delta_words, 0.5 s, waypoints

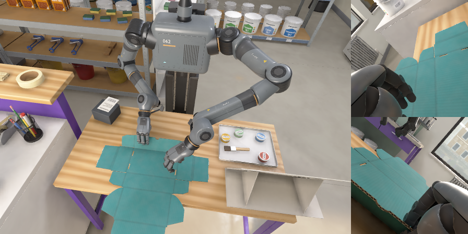R -123 908 657, -1 97 -26, -6 -26 -96, 0, tips 17 34 122, 24 48 124, 6 48 123, -13 47 120. L 26 816 484, 0 100 0, 92 0 40, 30, tips 17 -24 123, 26 -70 124, 6 -70 124, -15 -70 121. Base. Camera 1752, 3 73 68, 100 -3 0

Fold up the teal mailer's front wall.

R right 8 down 1 away 40 tipaway 12 cw 4 tipright 1t504528488i498481490m500492496r500497499 L right 17 up 7 away 12 ccw 4 open 1t500500500i500501501m500500500r500500500 B500500500
